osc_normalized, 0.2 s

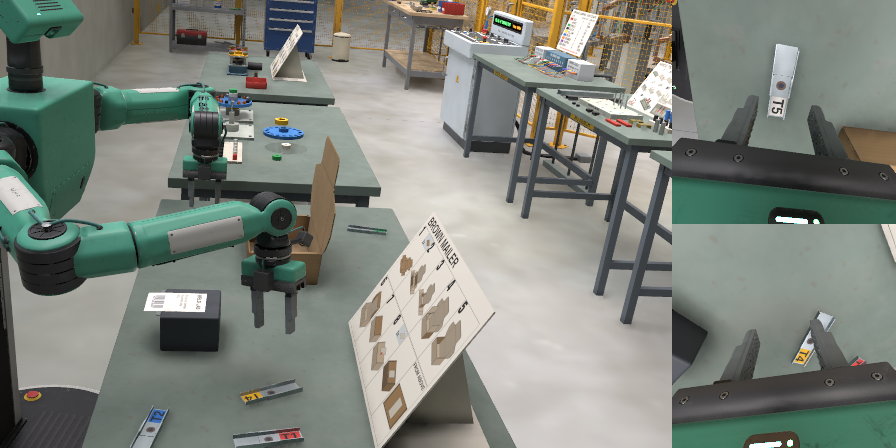R 674 -403 90, 9 -12 -99, 91 -40 13, 55. L 414 210 84, 0 -1 -100, 99 15 0, 55. Base. Camera 782 -1588 760, -1 93 -36, 100 4 8

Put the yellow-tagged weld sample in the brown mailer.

[0.031, -0.334, -0.028, 0.129, 0.051, -0.506, -0.01, 0.000, 0.000, 0.000, 0.000, 0.000, 0.000, 0.01, 0.000, 0.000, 0.000]
